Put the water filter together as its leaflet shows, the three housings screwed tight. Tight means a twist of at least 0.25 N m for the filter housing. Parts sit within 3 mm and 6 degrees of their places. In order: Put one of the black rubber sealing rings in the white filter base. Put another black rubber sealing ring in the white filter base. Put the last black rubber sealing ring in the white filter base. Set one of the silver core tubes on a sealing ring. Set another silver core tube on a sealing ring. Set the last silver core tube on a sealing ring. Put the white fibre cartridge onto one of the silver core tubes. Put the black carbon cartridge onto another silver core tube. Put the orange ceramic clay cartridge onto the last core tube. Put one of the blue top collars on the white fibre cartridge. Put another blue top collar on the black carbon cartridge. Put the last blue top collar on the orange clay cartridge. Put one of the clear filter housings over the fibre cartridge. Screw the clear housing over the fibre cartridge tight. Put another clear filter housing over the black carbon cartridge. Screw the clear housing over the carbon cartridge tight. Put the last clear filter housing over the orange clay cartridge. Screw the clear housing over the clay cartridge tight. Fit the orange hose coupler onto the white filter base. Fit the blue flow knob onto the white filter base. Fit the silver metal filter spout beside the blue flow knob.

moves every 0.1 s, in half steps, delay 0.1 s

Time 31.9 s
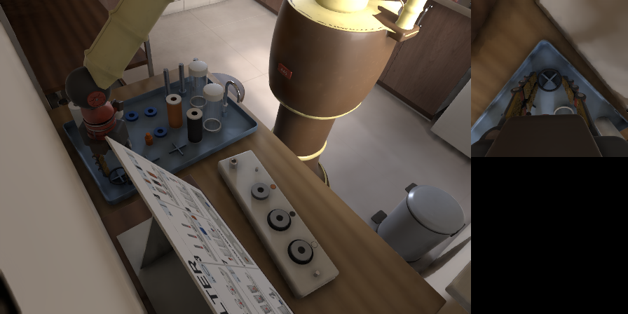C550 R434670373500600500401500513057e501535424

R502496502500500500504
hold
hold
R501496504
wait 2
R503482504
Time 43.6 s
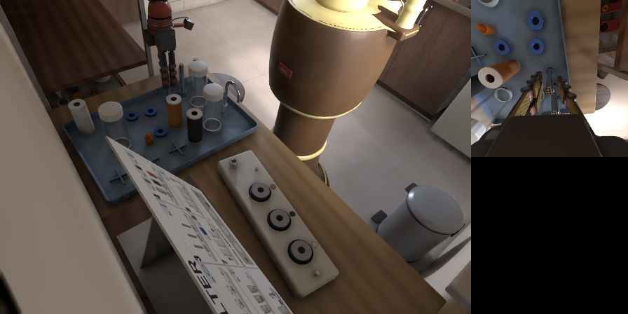C550 R456653455500600500453500588032e506492468

hold
hold
hold
hold
hold
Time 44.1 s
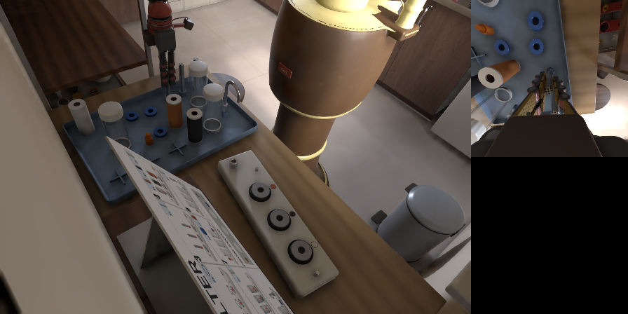C550 R456653455500600500453500588014e506492468

hold
hold
hold
R502482502
R504464499
R504440497
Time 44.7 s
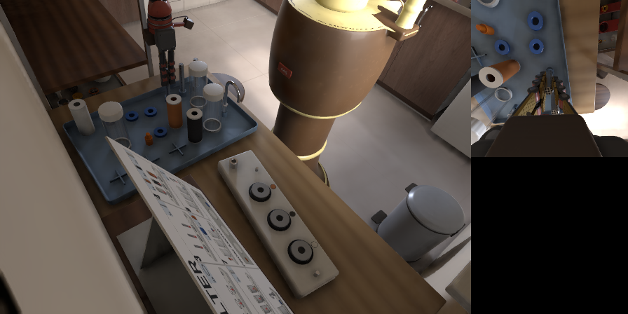C550 R456652455500600500453500588013e506492468

R509424493
R519408475
R534402455
R547410432
R557426419
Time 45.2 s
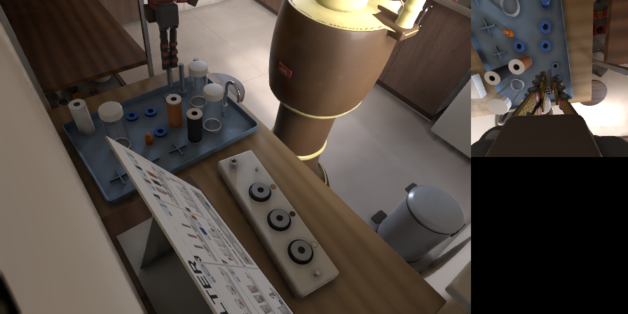C550 R460632449499600500453500588013e517478468

R565444409
R569458405
R570470403
R570476401
R570484401
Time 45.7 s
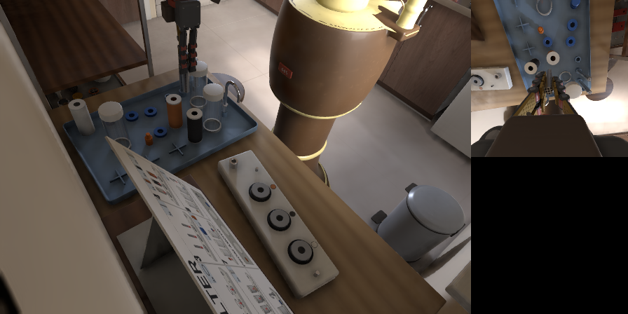C550 R477620426499600501453499588013e532468459

R570488401
R572496400500500498500
R572500400
R572508400
R570510401
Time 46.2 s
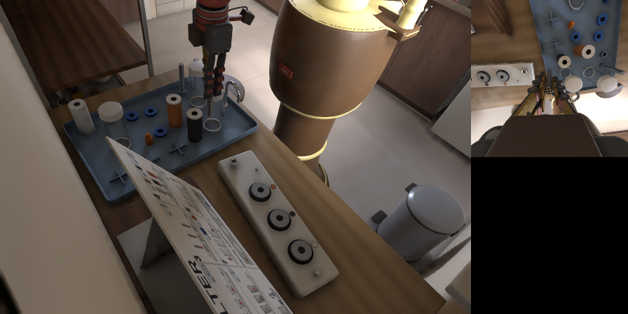C550 R494619400499600501453498588013e541468447

R570512403
R568514403
R568516403
R570518401
R570520401
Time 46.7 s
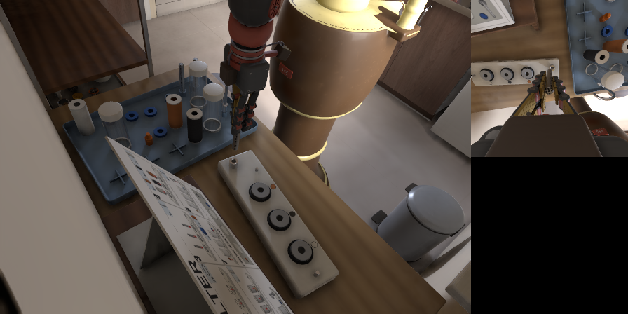C550 R511623375500600501453499588013e548472433

R570522403
R571524405
R569526405
R568526403
R568528403
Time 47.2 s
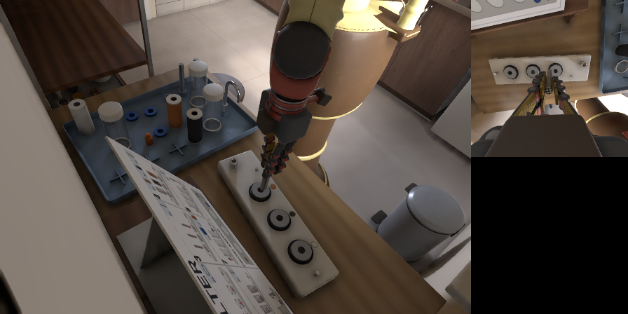C550 R529629350500600501453499588013e556481417

R568528403
R567528405
R562526416
R554522429
R539514450
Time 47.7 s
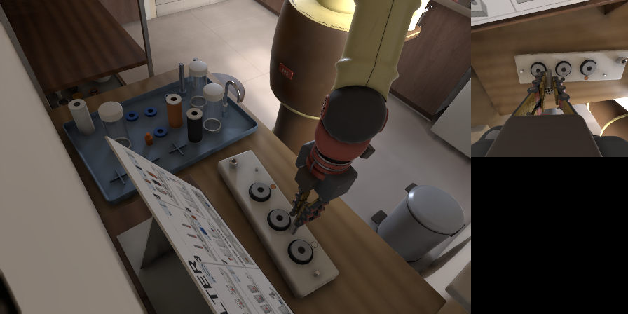C550 R545637326500600501453499588013e564494402

R524508470
R510502486
hold
hold
hold
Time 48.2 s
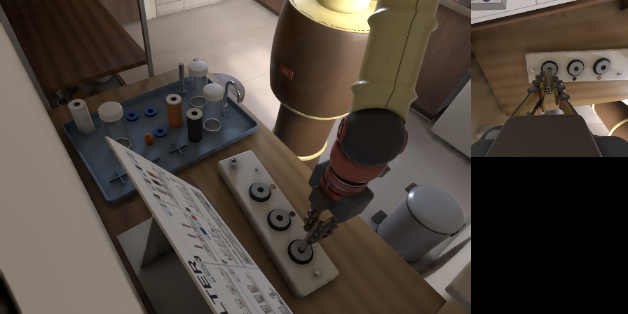C550 R549639320500600500453500588013e566499398

hold
hold
hold
R499494506
hold
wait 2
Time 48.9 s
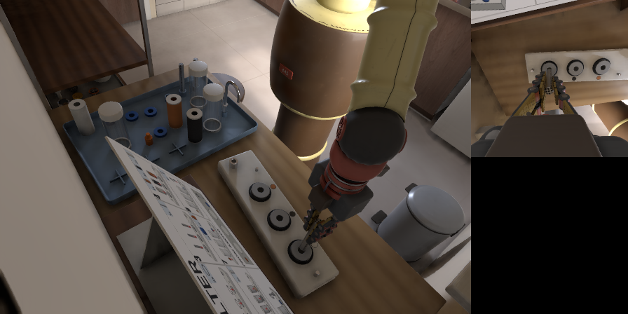C550 R549639321500600500453500588013e566499398

hold
R500500502
R500504502
R500508502
R500510502
R501510504
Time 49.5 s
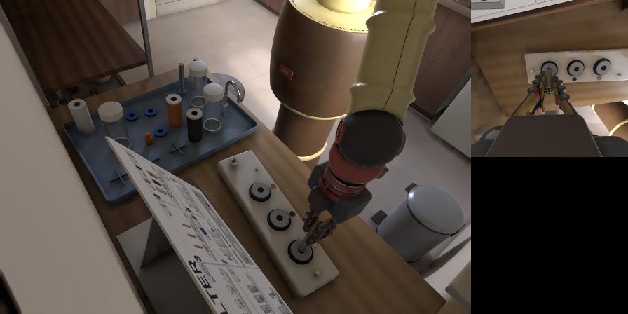C550 R549640320500600500453500588013e566500398

R501508504
R501506504
R501506504
R501506504
R501506504
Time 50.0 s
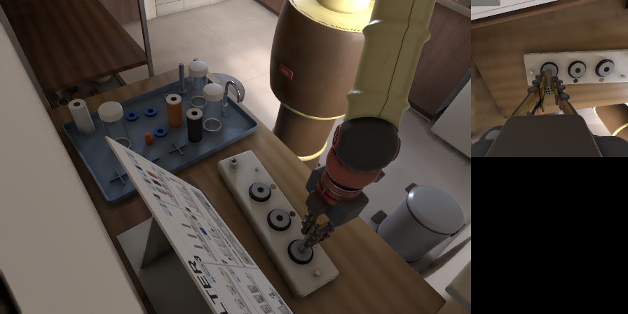C550 R549643320500600500453500588013e566502397

R501508504
R501508504
Re499516480
hold
hold
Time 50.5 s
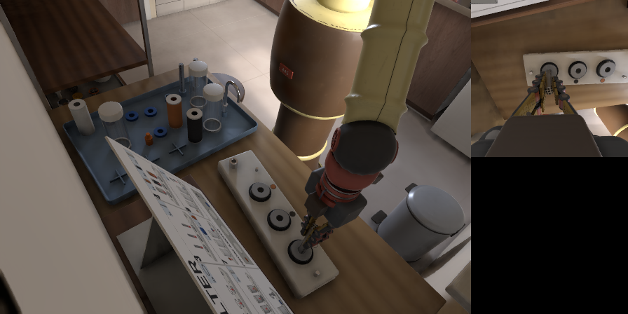C550 R549644320500600500453500588013e566503396

R501508504
hold
R501504504
R501496504
R500492502
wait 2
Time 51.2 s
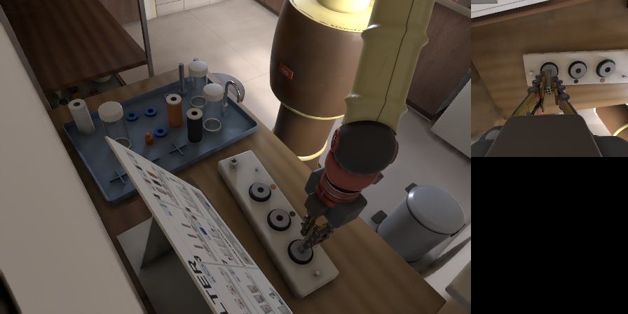C550 R549644320500600500453500588013e566503396

R500492502500500500514
hold
hold
hold
hold
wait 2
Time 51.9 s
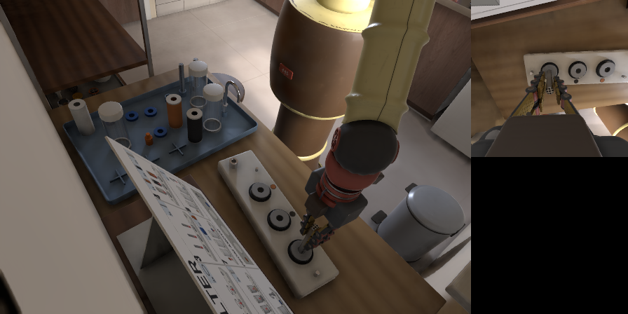C550 R549644320500600500453500588022e566502396

hold
R501490504
R501474504
R501452504
R501430504
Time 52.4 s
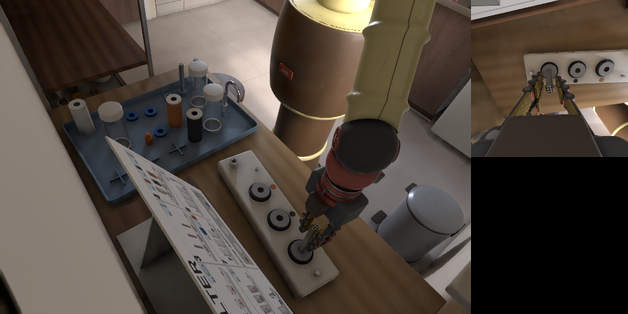C550 R549642320500600501453500588028e566501397

R494412515
R484402531
R472408555
R459422577502504500500
R447444595502506500500
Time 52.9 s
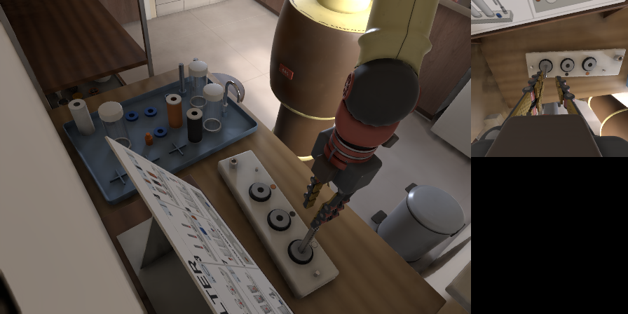C550 R546622325500600500453500588028e566486406

R442460602502510500500
R441472606502514500505
R441476608502516502500
R441476608502516502500
R441476608502518500500
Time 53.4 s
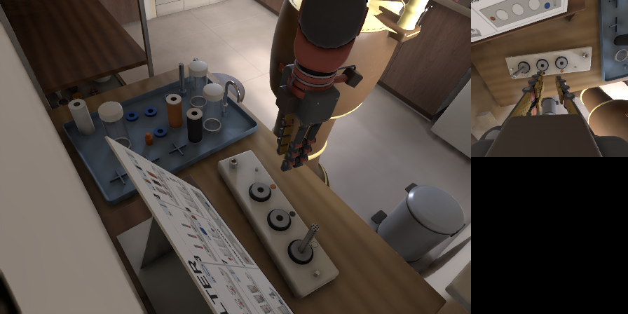C550 R532612350500600500462500592028e560472423

R441478608502518500500
R439480608502520502500
R439484608502520502500
R439484608502518500500
R439486608502518500500
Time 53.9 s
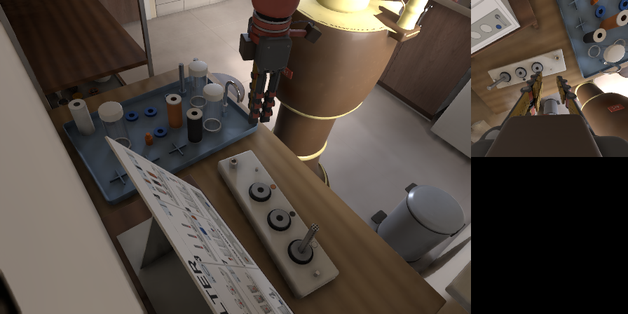C550 R516607377500600500477500597033e556463440

R439488608502518502500
R440494610502520502500
R442498610502518502500
R440504610502518502500e469494535
R439512608502518502500
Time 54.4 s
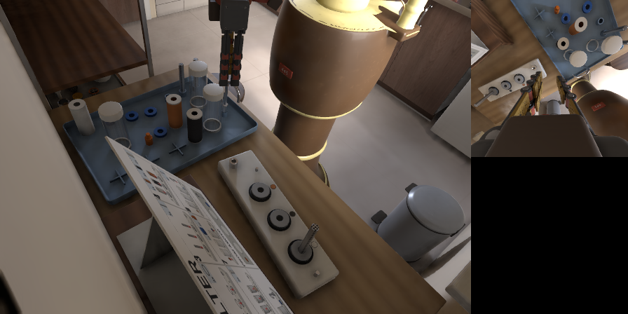C550 R501606403501600500493500600033e551459454

R439518608502520502500
R441522606502520502500
R441524606500518502500
R441528606500516502500
R441534606502516502500
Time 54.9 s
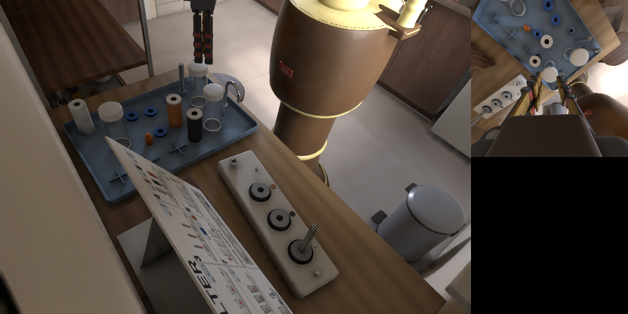C550 R486610430500600499509501600033e543459464

R443538604502514502500
R444548599502510502500
R447560593502508502500
R455568579
R468572559
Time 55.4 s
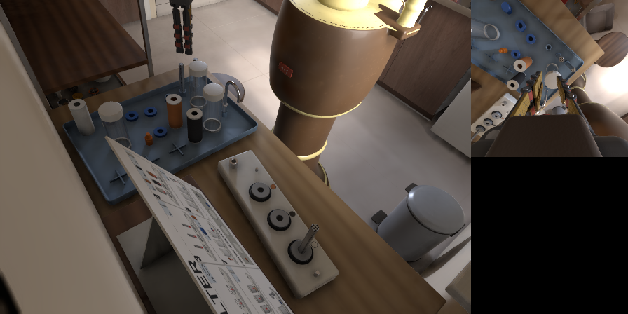C550 R472622455501600499520501598033e529466472

R481564537
R494548517
R499526506
hold
hold
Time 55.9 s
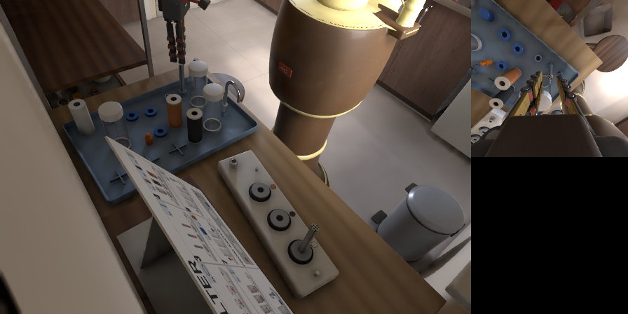C550 R467636464500600500520500598033e518475475

hold
hold
hold
R502498498
hold
R504498497
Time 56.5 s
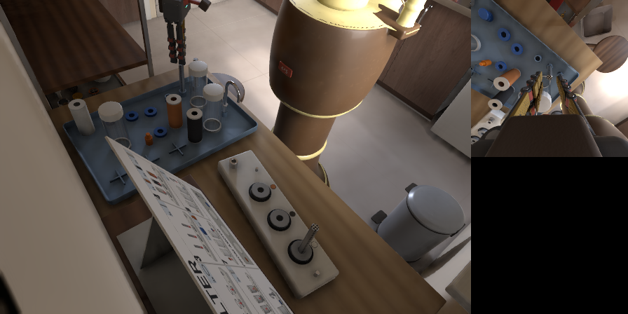C550 R467636464500600500520500598033e518476474

hold
hold
hold
R502516502
R502536502
R504550501
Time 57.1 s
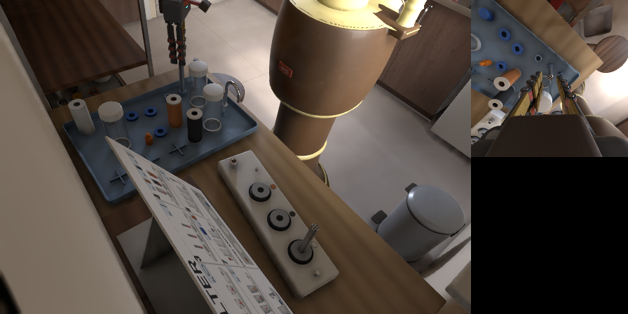C550 R467637463500600500520500598033e517477474

R500548500
R502546502
R504542501
R504532501
R502520500
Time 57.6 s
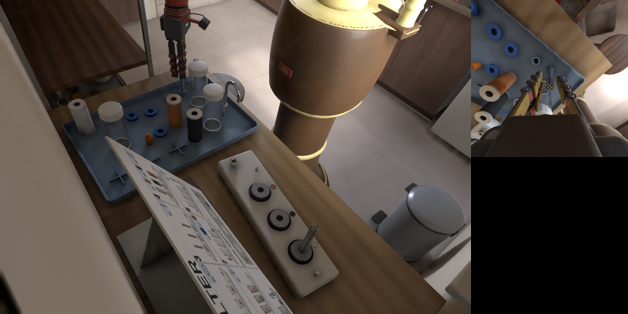C550 R467650464500600500520500598033e510486473

hold
R504500499
hold
R504498499500500500475
hold
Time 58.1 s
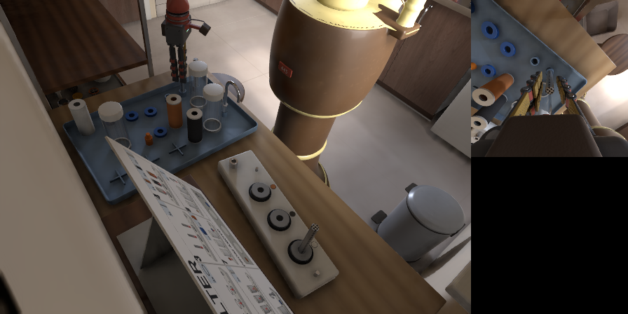C550 R467653463500600500520500598033e509488472

hold
hold
hold
hold
hold
hold
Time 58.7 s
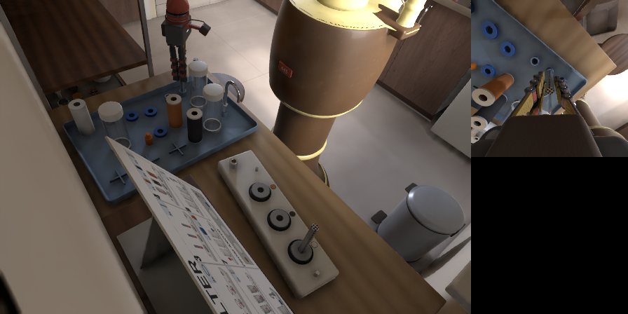C550 R467654463500600500520500598017e509488472

hold
hold
hold
hold
R502482500
R502464500
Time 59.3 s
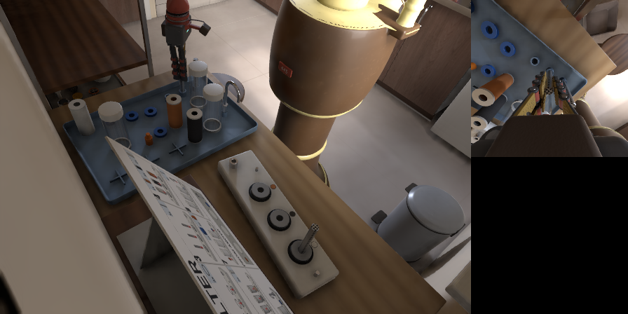C550 R467654463500600500520500598013e509488472

R502442498
R503426491
R506410471
R506402448
R511410424500496498500
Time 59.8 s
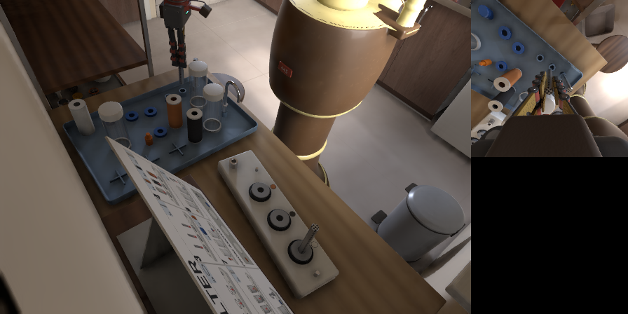C550 R467637460499600500520500598013e517478473

R514426407500494498500
R519446394500490498500
R522458390500486498500
R528466387498482498500
R534474386498480500500
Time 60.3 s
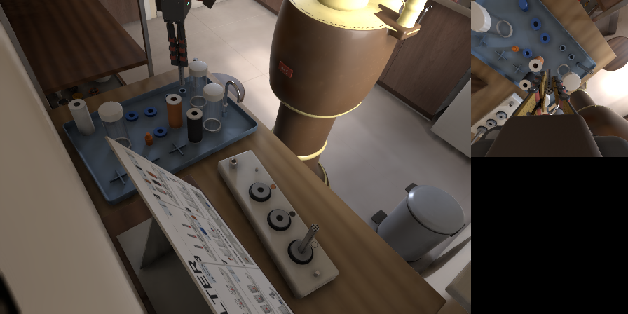C550 R471621435500600501512499599013e528469463

R537482385498480500500
R542488387498480498500
R544496388498480498500
R549504392498478498500
R555512395498478500500
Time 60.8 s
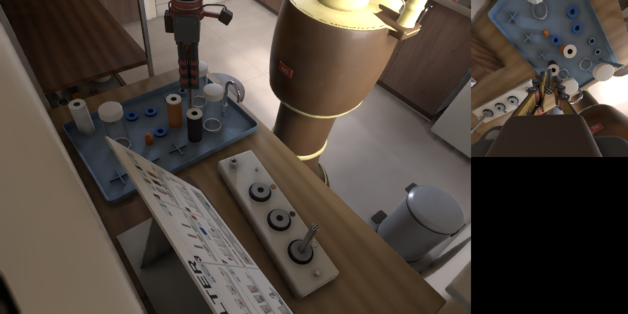C550 R481619406500600501495499600013e534469450

R559514396498480500500
R564518399498480498500
R566518401498480498500
R569522407498480498500
R574524410498480500500
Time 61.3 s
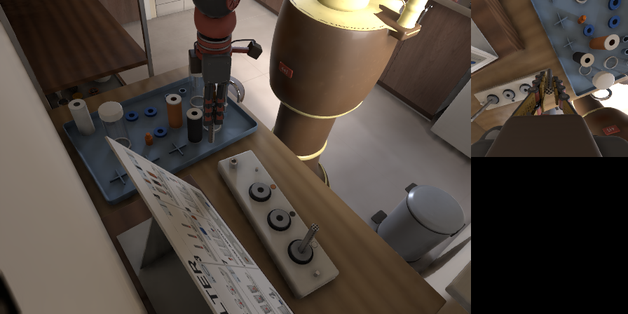C550 R496623380500600501477499597013e540474435

R578526414498478500500
R580528415498480498500
R583528419498480498500
R586530423498482498500
R588530426498484500500
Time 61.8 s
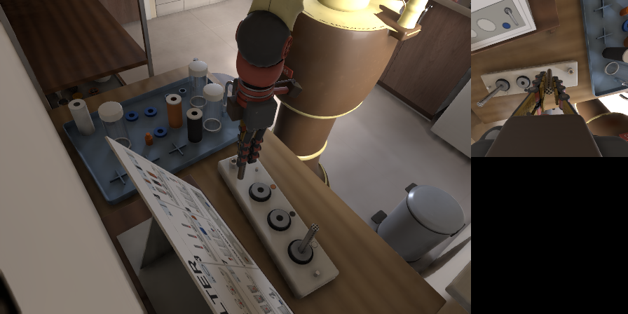C550 R516630358500600501460499592013e548481420

R589530430498488500500
R582530441498490498500
R572524451498494498500
R550518468
R532510483
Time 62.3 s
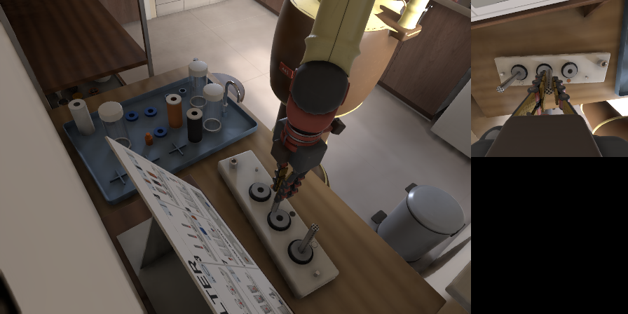C550 R536638342499600501453499588013e558489409

R516502496
hold
R500496502
R500498502
hold
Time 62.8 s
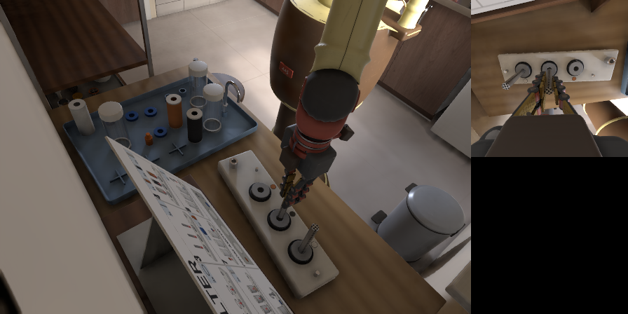C550 R539639340500600500453500588013e560490407

hold
hold
R501494506
hold
hold
hold
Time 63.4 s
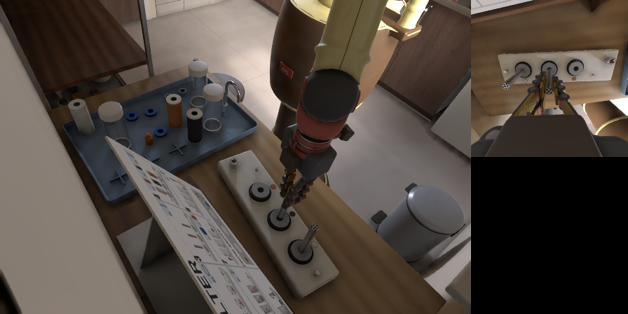C550 R539639340500600500453500588013e560490407

hold
R498500502
R498504502
R498508502
R500510502
R501508504
